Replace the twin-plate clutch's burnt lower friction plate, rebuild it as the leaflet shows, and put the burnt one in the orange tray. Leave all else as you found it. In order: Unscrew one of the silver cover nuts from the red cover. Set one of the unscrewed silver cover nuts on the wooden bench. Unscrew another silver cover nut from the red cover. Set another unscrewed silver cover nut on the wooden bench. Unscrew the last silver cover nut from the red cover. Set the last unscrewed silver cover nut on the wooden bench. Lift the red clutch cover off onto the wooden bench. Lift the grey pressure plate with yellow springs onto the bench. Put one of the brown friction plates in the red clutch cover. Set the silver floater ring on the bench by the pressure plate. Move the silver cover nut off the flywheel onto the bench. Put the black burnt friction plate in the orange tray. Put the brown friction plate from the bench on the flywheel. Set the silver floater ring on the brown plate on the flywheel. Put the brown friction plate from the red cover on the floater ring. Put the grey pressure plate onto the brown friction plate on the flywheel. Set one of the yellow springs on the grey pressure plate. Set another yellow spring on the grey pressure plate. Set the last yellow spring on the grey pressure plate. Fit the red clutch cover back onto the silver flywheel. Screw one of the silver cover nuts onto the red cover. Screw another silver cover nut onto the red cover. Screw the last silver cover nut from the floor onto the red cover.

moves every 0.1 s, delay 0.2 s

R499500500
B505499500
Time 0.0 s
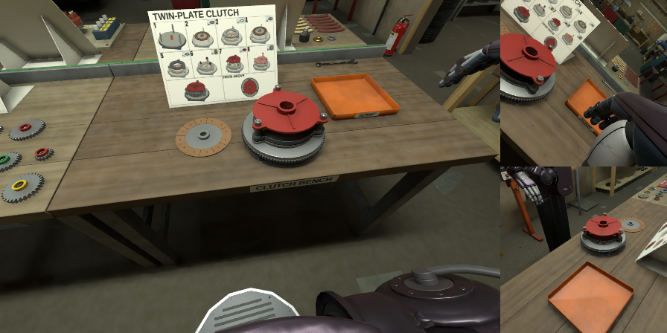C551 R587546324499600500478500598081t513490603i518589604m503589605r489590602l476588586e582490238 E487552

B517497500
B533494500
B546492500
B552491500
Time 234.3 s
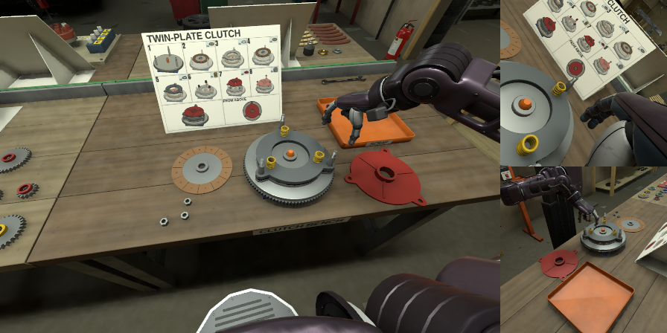C551 R545579342500600500451500587070t513498604i520580605m505580605r492534555l482533550e604544277 E487552

R455510503500491500500
R463522502500493500500
R476533501
R489531499
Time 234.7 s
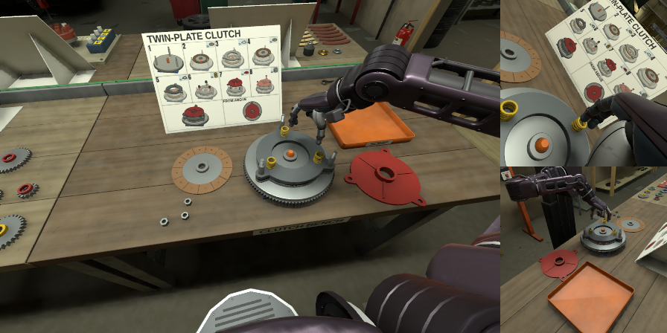C551 R528582344501600499441501581070t513498604i520581605m505580605r492534555l482533550e599540287 E487552

R496518499500499501500
R499504499
hold
hold
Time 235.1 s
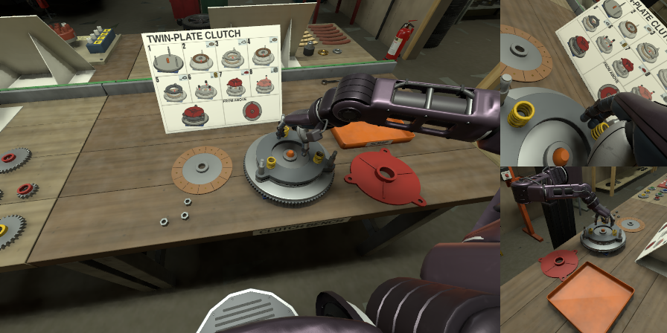C551 R524593344500600499439501579070t513498604i520581605m505580605r492534555l482533550e596542292 E487552

R500512500501501500500
R501523501
R502521500
R501512500
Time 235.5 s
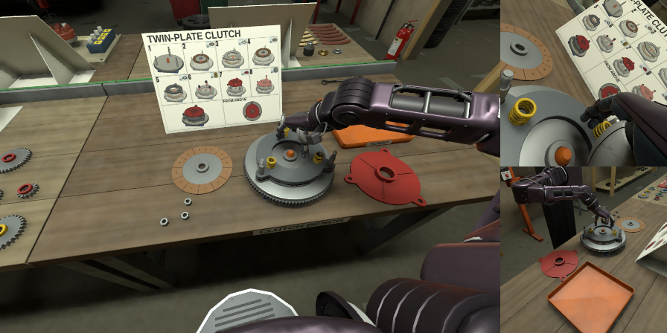C551 R524596344500600500440500580070t513498604i520581605m505580605r492534555l482533550e596542292 E487552

R500507499
R499506499
R499504499
hold
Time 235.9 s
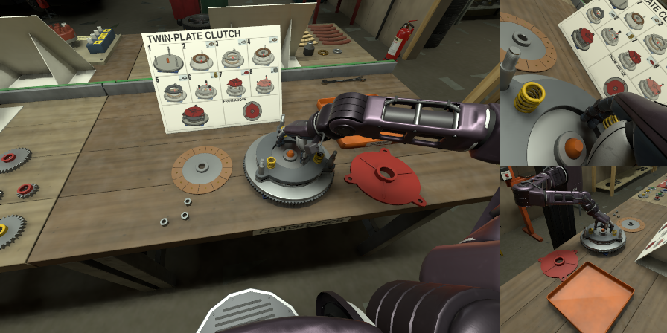C551 R525601344500600500440500580070t513498604i520581605m505580605r492534555l482533550e596545292 E487552

hold
hold
Rt498489498i498505500m498512500
hold
Ri498505499m498512499
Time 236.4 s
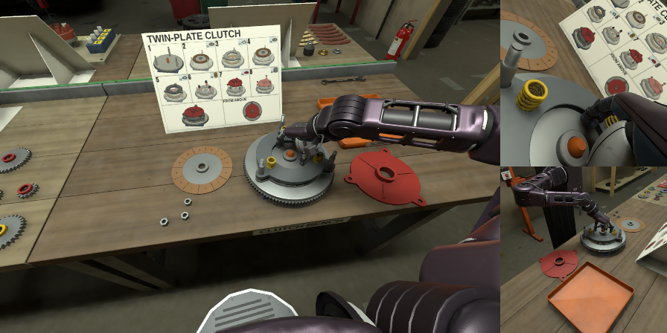C551 R525602344500600500440500580075t512495604i519582605m505583606r492534555l482533550e596545292 E487552

R499500500t499488496i500507498m497518496
Rt498483492m496520495
Rt498481491i501506498
Rt499478489i501511496m495520495
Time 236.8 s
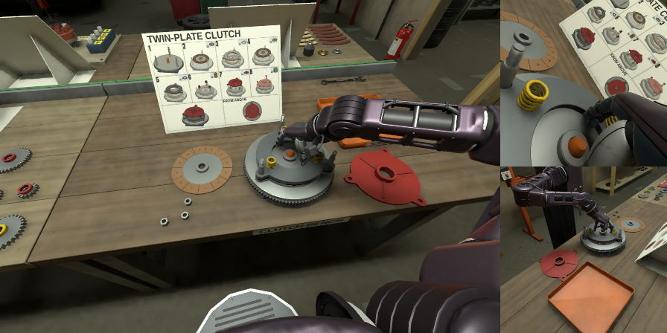C551 R525602344500600500440500580079t511495605i518587605m504585607r492534555l482533550e596545292 E487552

Rt499475487i502514494
Ri503516492
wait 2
Rt503499499i501500500m500498498
Rt504504499i501501499m500499497
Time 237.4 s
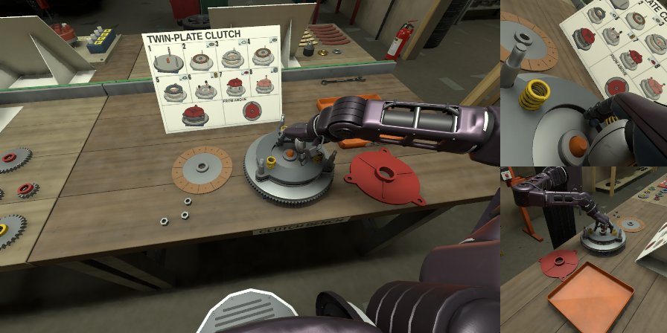C551 R525602344500600501439499580078t510496605i517588605m503586607r492534555l482533550e596545292 E487552

Rt505508499m500500497
Rt503506499i500502499m500499497
Rt499495499m500499498
Rt498493500m500499500
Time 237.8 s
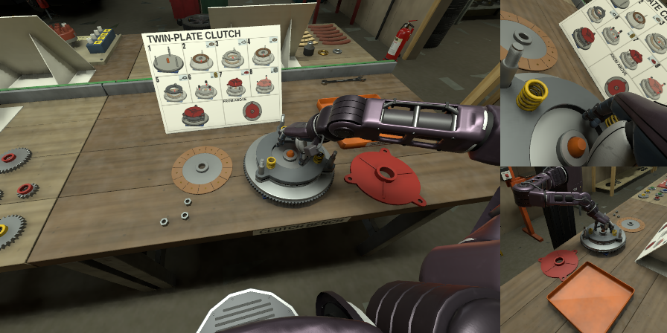C551 R525602344500600500440500580069t515502604i518585606m504583604r492534555l482533550e596545292 E487552

Rm500500502
hold
hold
Rm500501502
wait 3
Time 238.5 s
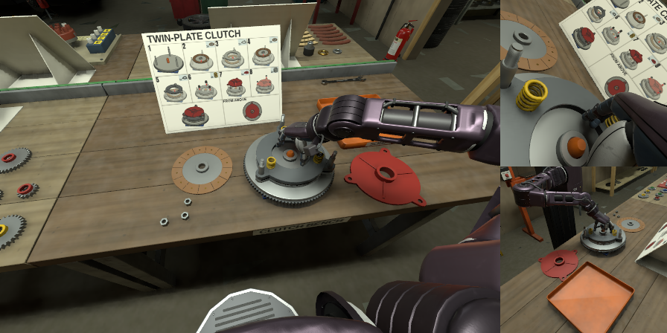C551 R525602344500600500440500580076t513495604i518585606m503583606r492534555l482533550e596545292 E487552

R499501500m499501499
R498502500m499501498
R498502500m499502497
hold
R499501500m500504499
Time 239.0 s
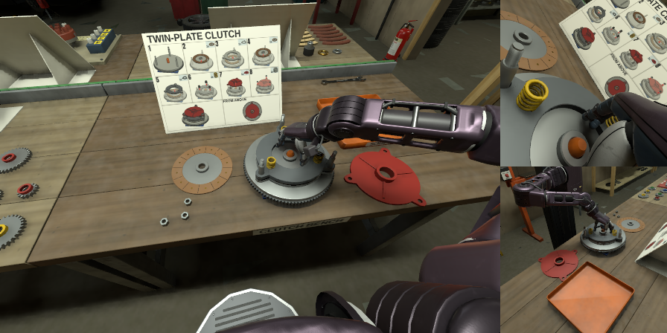C551 R525602344500600500440500580076t513495604i518585606m503582604r492534555l482533550e596545292 E487552

Rm501506501
Rm502506502
Rt498492498i500508497m500514499
Ri500509497m499519496
Rt497488496i500509497m498519495
